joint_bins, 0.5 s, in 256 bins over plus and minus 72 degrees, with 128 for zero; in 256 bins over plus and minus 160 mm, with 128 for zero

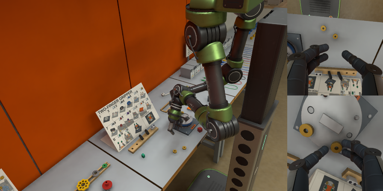R joints -45 -1 79 -39 -85 -78, 376 -22 878, -1 0 -100, -62 79 1, 27, tips 0 -23 146, 12 22 147, -12 21 147. L joints -30 -30 122 -36 -110 -67, 241 199 991, 0 0 -100, 0 100 0, 27, tips 0 23 145, 12 -21 146, -12 -22 147. Torso joints 844. Base. Camera -292 983 1883, 57 -60 -56, -76 -64 -10

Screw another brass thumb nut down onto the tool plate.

128 126 130 127 137 119 54 128 128 128 128 128 128 128 128 128 128 128 128 128 128 128 55 128 128 128 128 128 128 128 128 128 128 128 128 128
